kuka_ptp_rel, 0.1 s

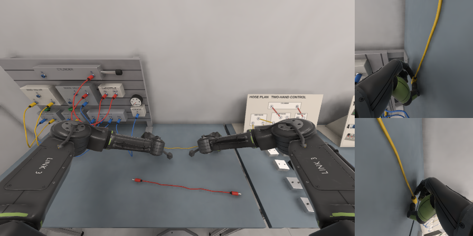R joints 84 25 -124 90 31 -83 71, 548 -249 851, 4 -71 -71, 100 5 0, 13, tips 17 27 106, 17 67 108, 6 43 74, -10 41 65, -21 39 59. L joints 82 21 -121 90 29 -85 68, 549 203 853, 10 70 -71, -99 14 0, 3, tips 18 -34 106, 19 -58 108, 7 -45 63, -10 -42 56, -22 -41 51. Torso joints 462. Base. Head 0 40. Camera 109 0 1441, 76 0 -65, 0 -100 0

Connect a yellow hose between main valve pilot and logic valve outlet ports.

R: PTP_REL {A1 0.02, A2 0.02, A3 -0.01, A4 0.07, A5 -0.01, A6 -0.04, A7 0.04}
R: GRIP(12.8)
L: PTP_REL {A1 0.01, A2 0.02, A3 -0.01, A4 0.07, A5 -0.01, A6 -0.04, A7 0.03}
L: GRIP(0.0)
